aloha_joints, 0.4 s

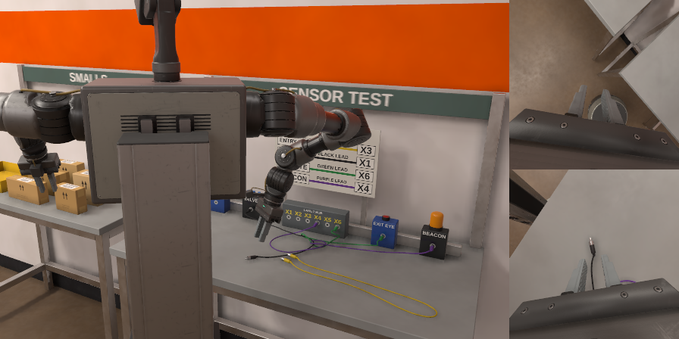R joints 72 53 -111 112 -47 -8 36, 372 -267 80, -9 33 -94, 96 28 1, 28. L joints 106 75 -116 131 -64 -17 -39, 425 418 261, 34 -6 -94, -1 -100 6, 28. Torso joints 920. Base. Camera -1068 -71 760, 95 -12 -29, -12 -99 1
[1.851, 1.317, -2.025, 2.284, -1.124, -0.304, -0.674, 0.25, 1.251, 0.917, -1.945, 1.960, -0.813, -0.135, 0.626, 0.25, 0.920, 0.000, 0.000, 0.000]

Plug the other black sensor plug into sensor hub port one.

[1.851, 1.316, -2.025, 2.285, -1.125, -0.305, -0.672, 0.25, 1.239, 0.916, -1.947, 1.944, -0.803, -0.113, 0.594, 0.25, 0.920, 0.000, 0.000, 0.000]
